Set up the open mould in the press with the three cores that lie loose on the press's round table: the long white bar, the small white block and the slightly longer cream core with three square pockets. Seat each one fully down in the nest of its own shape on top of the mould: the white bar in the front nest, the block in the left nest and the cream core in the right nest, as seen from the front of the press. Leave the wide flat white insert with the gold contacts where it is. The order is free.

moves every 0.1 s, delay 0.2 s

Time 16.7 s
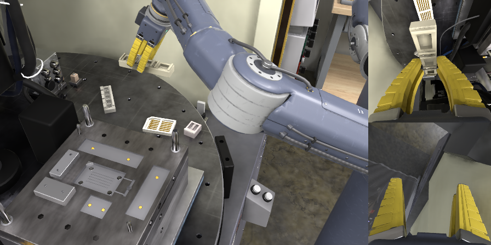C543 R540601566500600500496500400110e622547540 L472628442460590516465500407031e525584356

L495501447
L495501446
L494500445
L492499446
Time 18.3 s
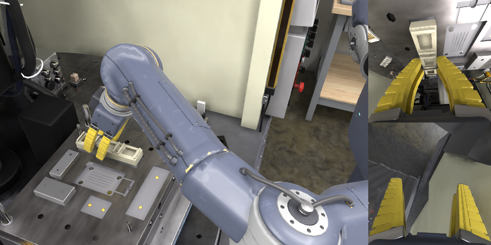C543 R540601566500600500496500400110e622547540 L456638380461591515464500407031e530594301

hold
L500501502
L500503503
L500505503499500500500
L500505501
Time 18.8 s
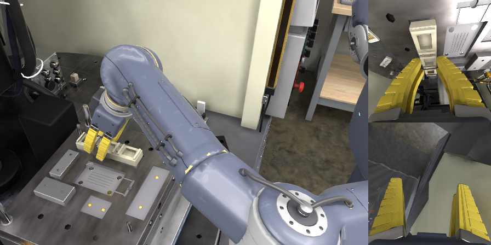C543 R540601566500600500496500400110e622547540 L456639380461591515464500407031e529595301

L500505500
L500504499
hold
hold
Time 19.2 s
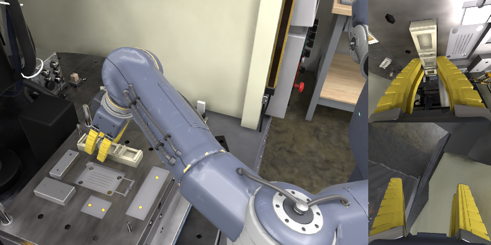C543 R540601566500600500496500400110e622547540 L456641381461591515464500407031e529595302

L500503499500500500523
hold
hold
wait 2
L500501500
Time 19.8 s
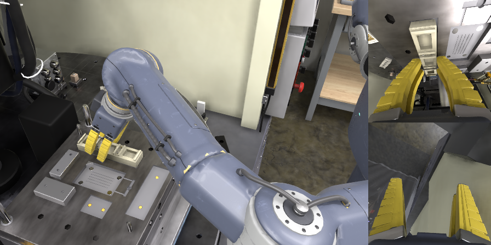C543 R540601566500600500496500400110e622547540 L456641381461591515464500407031e529596302

hold
hold
L500495501
L500485501
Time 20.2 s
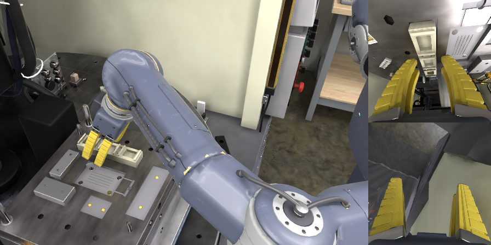C543 R540601566500600500496500400110e622547540 L456641380461591515464500407054e529596302

L505476507
L515474517500501499500
L526481529499502497511
L534491536498502495500
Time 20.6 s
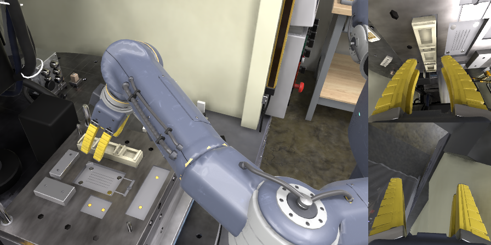C543 R540601566500600500495500400110e622547540 L457636382461591515464500407055e530592303

L536499540497502493500e494491528
L536501542497503492500
L535502543497503492500
L535501543496503492500
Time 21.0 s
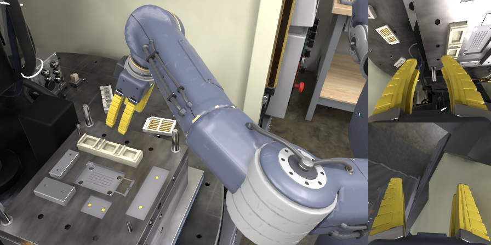C543 R540601566500600500495500400110e622546540 L470631396467594514461500408059e528586312

L537503543496503492500
L537506542497503492500
L536512540497503492500
L534520538497504492500
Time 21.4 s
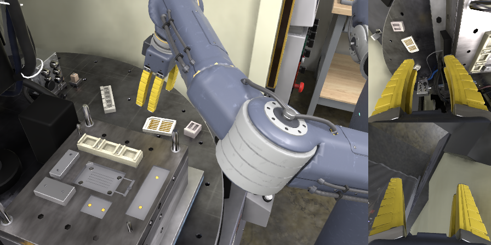C543 R540601566500600500496500400110e622546540 L486632415479597509457499410066e526582329

L529530533496504493500e493517534
L523539526496503493500
L517545520497503493500
L510549513497502493500
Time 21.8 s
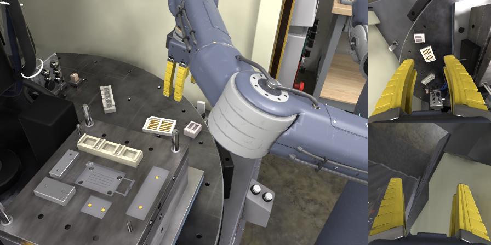C543 R540601566500600500495500400110e622546540 L500640431490599505453499412066e524585345

L505546507498502495500
L502539503
L501529500
L500520500
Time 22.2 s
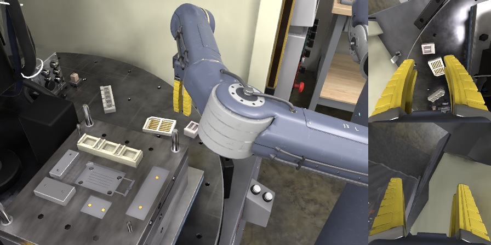C543 R540601566500600500496500400110e622546540 L506660438500600500449500414066e521597353

L500511500
L500504500
L500501499
hold
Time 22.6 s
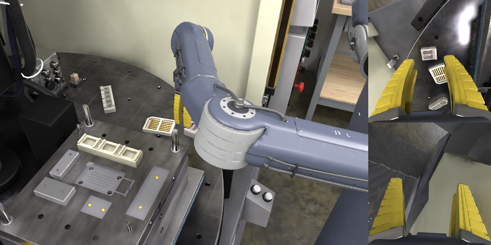C543 R540601566500600500496500400110e622547540 L506670438500600500449500414066e520603353

hold
L500507500e498509500
L500516500
L500522500
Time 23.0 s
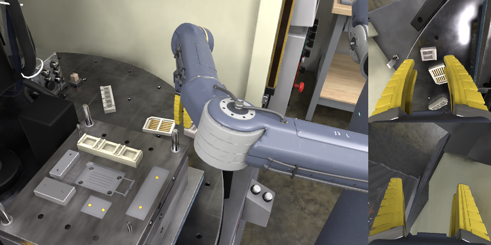C543 R540601566500600500496500400110e622547540 L506670438500600500449500414066e520603353

L501522501
L501521500
L500517499500500500500
L500512499
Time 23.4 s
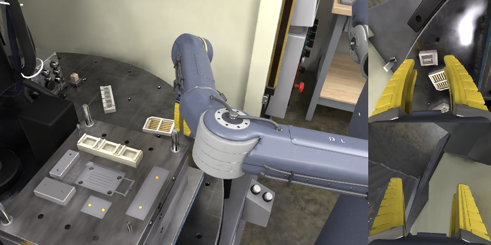C543 R540601566500600500496500400110e622547540 L506678438500600500449500414066e519610353

L499508500
L499504500
hold
L500500500500500500470
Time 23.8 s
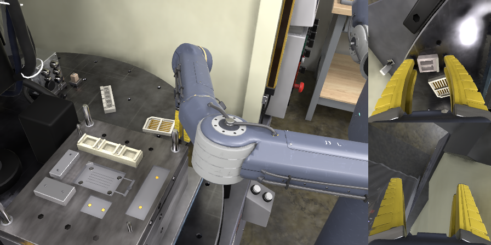C543 R540601566500600500496500400110e622547540 L506684438500600500449500414066e518613353

hold
hold
hold
hold
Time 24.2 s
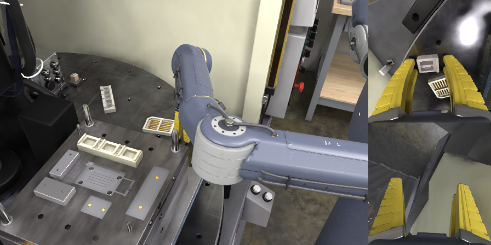C543 R540601566500600500496500400110e622547540 L506685438500600500449500414059e518613353

hold
L500500500
L500492500
L500483501500500500493
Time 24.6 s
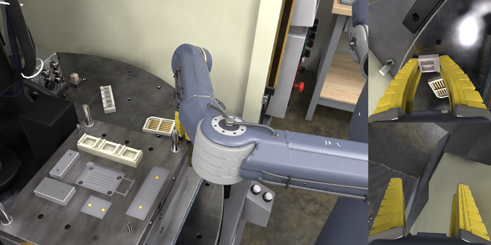C543 R540601566500600500496500400110e622547540 L506684438500600500449500414044e518613353

L495472502500500500504
L489466504
L484463507
L482466509
